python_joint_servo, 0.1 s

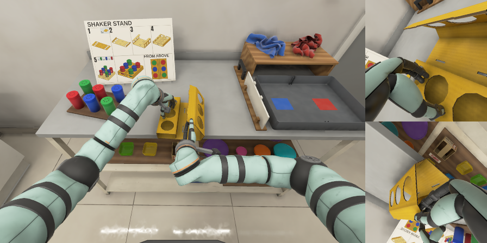R joints 56 25 -74 107 19 -108 -44, 519 -29 920, 96 -12 25, 27 17 -95, 2, tips 13 30 105, 18 46 106, 3 45 105. L joints 54 13 -21 70 51 -84 30, 629 60 868, 0 0 -100, -90 45 -1, 55, tips 12 -6 104, 18 -75 105, 4 -73 105. Torso joints 246. Base. Head 0 42. Camera 137 -1 1369, 66 0 -75, 0 -100 0
right.servo_j([0.976, 0.432, -1.293, 1.862, 0.328, -1.891, -0.769])
right.gripper.move(0.002)
right.move_thumb(0.013, 0.030, 0.105)
right.move_index(0.018, 0.046, 0.106)
right.move_middle(0.003, 0.045, 0.105)
left.servo_j([0.949, 0.225, -0.370, 1.225, 0.886, -1.459, 0.518])
left.gripper.move(0.055)
left.move_thumb(0.012, -0.006, 0.104)
left.move_index(0.018, -0.075, 0.105)
left.move_middle(0.004, -0.073, 0.105)
torso.move(0.246)
base.move(0.000, 0.000, 0.000)
head.move(-0.001, 0.733)

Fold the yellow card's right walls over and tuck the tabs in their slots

right.servo_j([0.985, 0.423, -1.302, 1.842, 0.343, -1.914, -0.803])
right.gripper.move(0.000)
right.move_thumb(0.015, 0.048, 0.098)
right.move_index(0.017, 0.033, 0.101)
right.move_middle(0.003, 0.042, 0.103)
left.servo_j([0.940, 0.223, -0.375, 1.208, 0.879, -1.438, 0.505])
left.gripper.move(0.058)
left.move_thumb(0.013, -0.005, 0.105)
left.move_index(0.018, -0.074, 0.105)
left.move_middle(0.004, -0.074, 0.105)
